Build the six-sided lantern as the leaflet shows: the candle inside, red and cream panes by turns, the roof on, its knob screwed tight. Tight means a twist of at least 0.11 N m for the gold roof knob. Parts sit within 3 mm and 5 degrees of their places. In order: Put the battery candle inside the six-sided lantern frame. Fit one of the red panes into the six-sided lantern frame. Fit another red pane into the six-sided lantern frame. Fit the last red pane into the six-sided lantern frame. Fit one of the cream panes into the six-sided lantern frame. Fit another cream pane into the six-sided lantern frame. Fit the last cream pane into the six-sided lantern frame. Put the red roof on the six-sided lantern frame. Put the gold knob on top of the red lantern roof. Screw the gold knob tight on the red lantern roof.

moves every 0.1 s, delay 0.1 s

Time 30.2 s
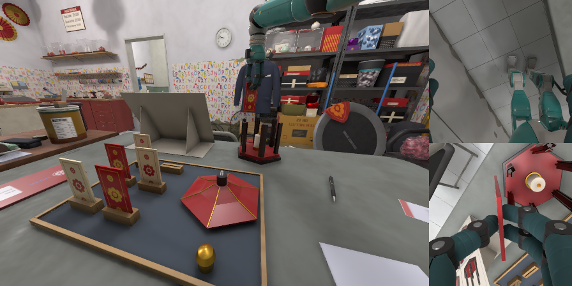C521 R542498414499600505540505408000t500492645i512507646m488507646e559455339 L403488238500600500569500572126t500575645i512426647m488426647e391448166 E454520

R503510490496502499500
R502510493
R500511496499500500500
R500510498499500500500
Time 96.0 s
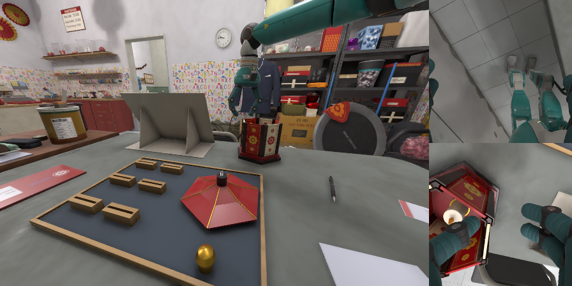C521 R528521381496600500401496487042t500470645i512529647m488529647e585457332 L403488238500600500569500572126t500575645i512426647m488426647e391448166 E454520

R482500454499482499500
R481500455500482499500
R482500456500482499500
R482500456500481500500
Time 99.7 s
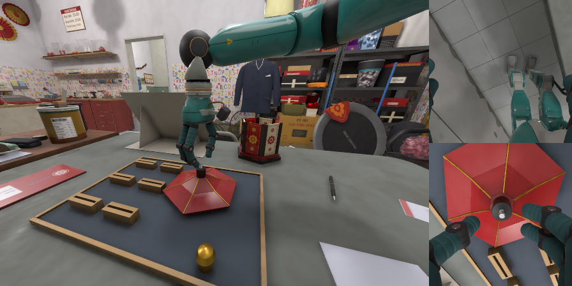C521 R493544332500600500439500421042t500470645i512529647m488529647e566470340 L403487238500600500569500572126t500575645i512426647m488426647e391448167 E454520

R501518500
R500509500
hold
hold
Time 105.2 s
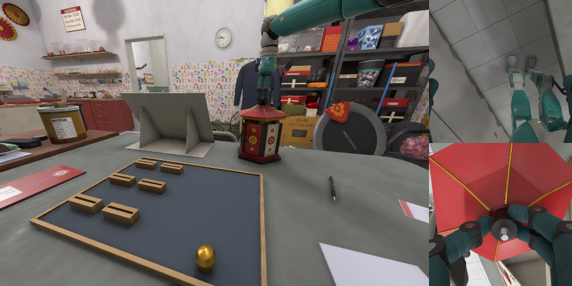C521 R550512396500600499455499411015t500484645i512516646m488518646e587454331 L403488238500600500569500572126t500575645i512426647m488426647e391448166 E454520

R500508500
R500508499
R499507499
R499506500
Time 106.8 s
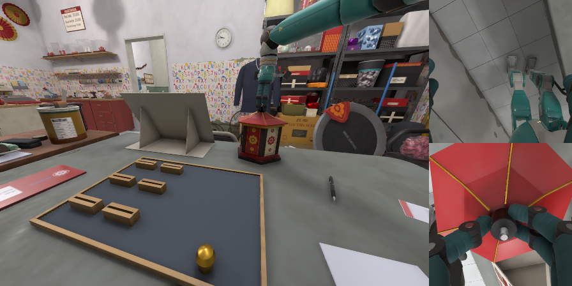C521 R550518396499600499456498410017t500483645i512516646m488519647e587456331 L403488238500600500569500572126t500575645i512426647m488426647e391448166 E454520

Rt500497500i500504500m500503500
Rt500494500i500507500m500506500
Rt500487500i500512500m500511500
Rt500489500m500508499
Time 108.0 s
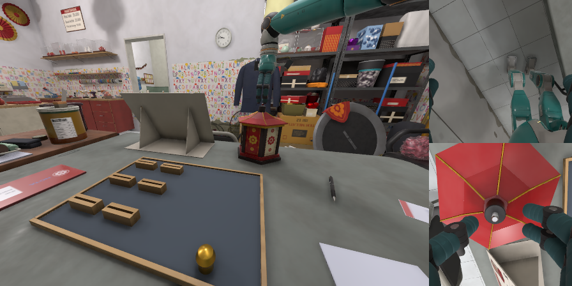C521 R549508393499600499458498409045t500469645i512530646m488531646e588454330 L403488238500600500569500572126t500575645i512426647m488426647e391448166 E454520

R479501457499484500500
R478507453499482500500
R477508452499482500500
R476507451499482500500
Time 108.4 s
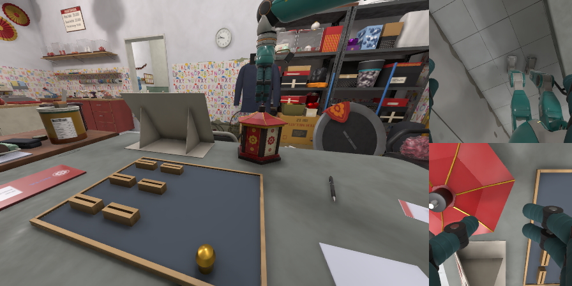C521 R540508375500600498480498402045t500469645i512530646m488531646e594449325 L403488238500600500569500572126t500575645i512426647m488426647e391448166 E454520

R476507452499482500500
R478507453498482500500
R478507454498482500500
R478507454499482500500
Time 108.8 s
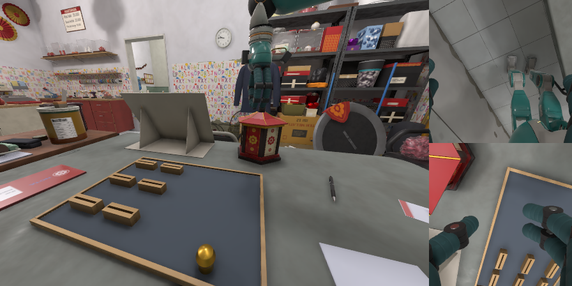C521 R531511354501600497507497400045t500469645i512530646m488531646e596447322 L403488238500600500569500572126t500575645i512426647m488426647e391448166 E454520

R478507454499482500500
R478506454498482500500
R478506454498482500500
R478507455499483500500
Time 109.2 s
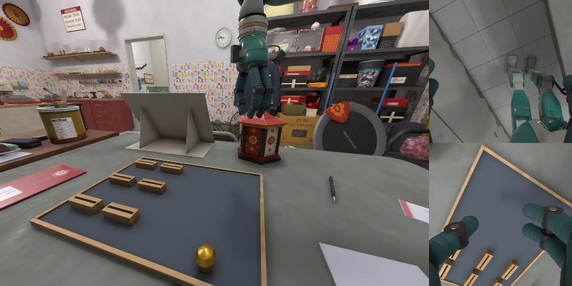C521 R521514334502600496533496406045t500469645i512530646m488531646e594448324 L403488238500600500569500572126t500575645i512426647m488426647e391448166 E454520

R478509455499482500500e476511517
R479509455499482500500e473512518
R479508453499482499500e464513520
R478508453498483499500
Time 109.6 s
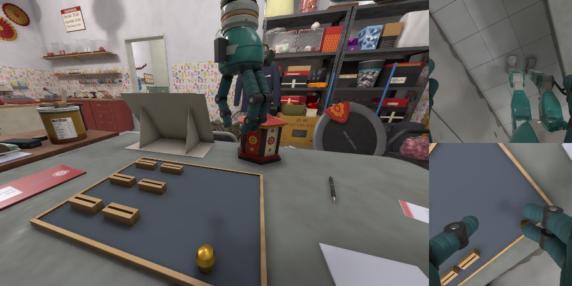C521 R512518315504600497557495418045t500469645i512530646m488531646e585453331 L403488238500600500569500572126t500575645i512426647m488426647e391448166 E454520

R476509454498483498500
R476514455497483497500
R477522458497484496500
R480532465498487497500
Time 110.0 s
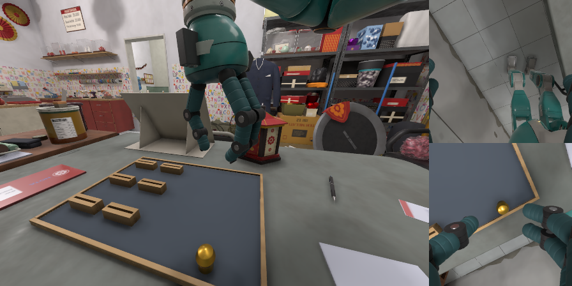C521 R502523295509600495576490435045t500469645i512530646m488531646e562462340 L403488238500600500569500572126t500575645i512426647m488426647e391448167 E454520

R485541473499490499500
R493546484500495502500
R498542493501498504500e496526498
R500531498501499504500
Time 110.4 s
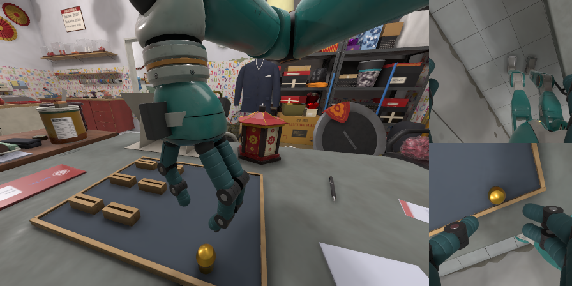C521 R497540285510599496583489445045t500469645i512530646m488531646e544476341 L403488238500600500569500572126t500575645i512426647m488426647e391448167 E454520

R499519499
R500509500
hold
R500500500
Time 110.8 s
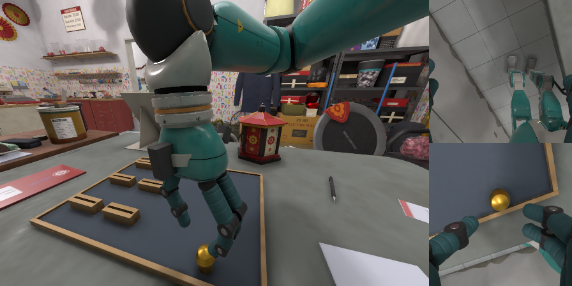C521 R497548285507600497583492445045t500469645i512530646m488531646e544482341 L403488238500600500569500572126t500575645i512426647m488426647e391448166 E454520

hold
R501503500501500501500
R503509501501500502500
R504517501501501502500
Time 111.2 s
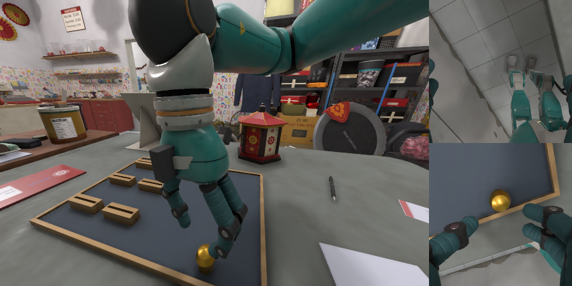C521 R497549285506600497584493445045t500469645i512530646m488531646e544482341 L403488238500600500569500572126t500575645i512426647m488426647e391448166 E454520

R503524501
R501527500501500501500
R499523500
R500515499
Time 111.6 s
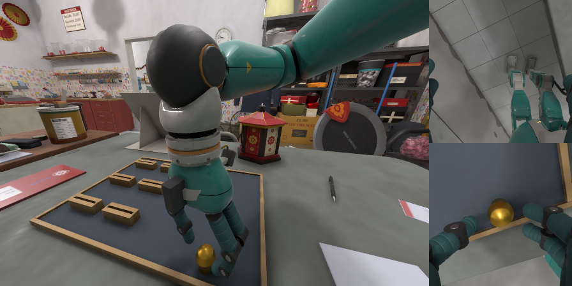C521 R498559285505600498583495445045t500469645i512530646m488531646e546488340 L403488238500600500569500572126t500575645i512426647m488426647e391448166 E454520

R500507500
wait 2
Rt500502500i500498500m500498500
Rt500505500i500496500m500496500
hold
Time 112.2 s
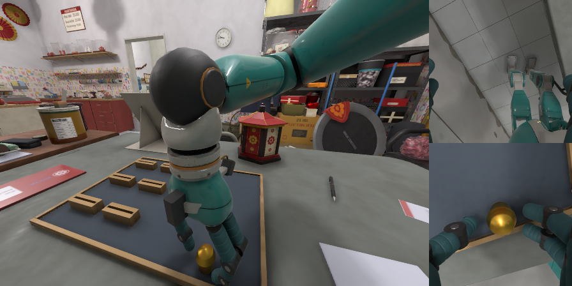C521 R498561285504600499583496445044t500469645i512530646m488530646e547491339 L403488238500600500569500572126t500575645i512426647m488426647e391448166 E454520

Rt500505500i500496500m500496500
Rt500504500i500496500m500496500
Rt500504500i500496500m500496500
Rt500504500i500496500m500496500
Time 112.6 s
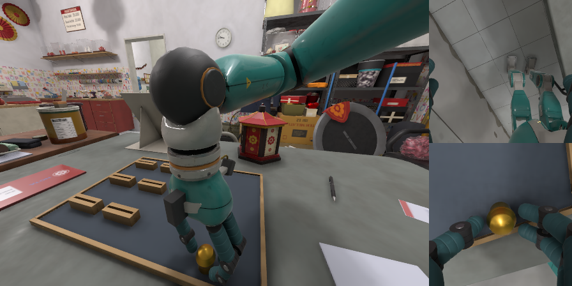C521 R498561285504600499583496445033t500475645i512525646m488525646e547491339 L403488238500600500569500572126t500575645i512426647m488426647e391448166 E454520

Rt500504500i500496500m500496500
Rt500504500i500496500m500496500
Rt500499500i500496500m500496500
Rt500499500i500501500m500496500
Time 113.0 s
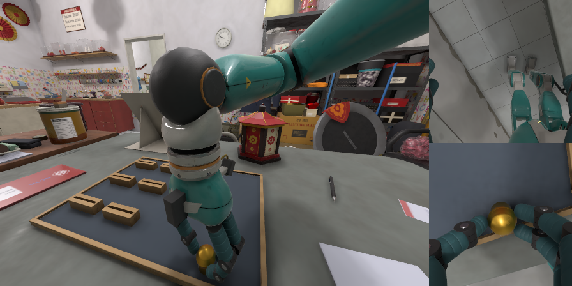C521 R498561285504600499583496445025t500479646i512522646m488521646e547491339 L403488238500600500569500572126t500575645i512426647m488426647e391448166 E454520

Rt500501500i500499500m500501500
Rt500507498i500497499m500499499
Rt500510497i500494499m500496499
Rm500495499
Rt500507498i500494498
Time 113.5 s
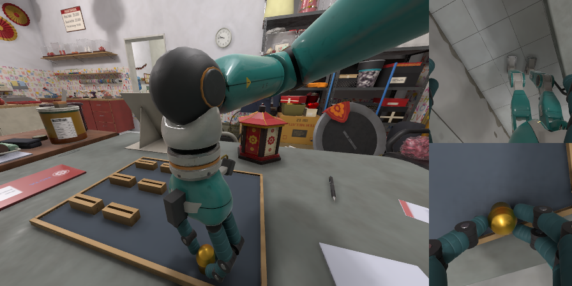C521 R498561285504600499583496445024t500480645i512521646m488520646e547491339 L403488238500600500569500572126t500575645i512426647m488426647e391448166 E454520

hold
R500500500
R500493500
R501483500
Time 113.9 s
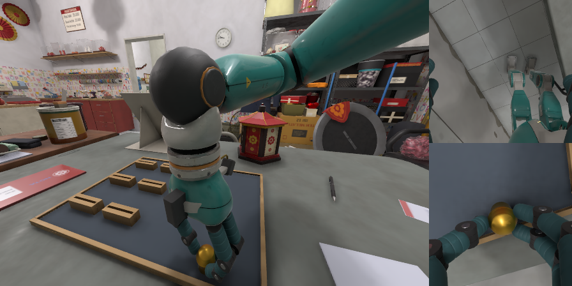C521 R498561285504600499583496445023t500480645i512521646m488519646e547491339 L403488238500600500569500572126t500575645i512426647m488426647e391448166 E454520

R501468500499500499500e498477504
R502455499498500497500e496468505
R501447500498500496500t500507497i500494498m500495498e496464504
R500445500498500495500t500508497i500493498m500494498e494464502
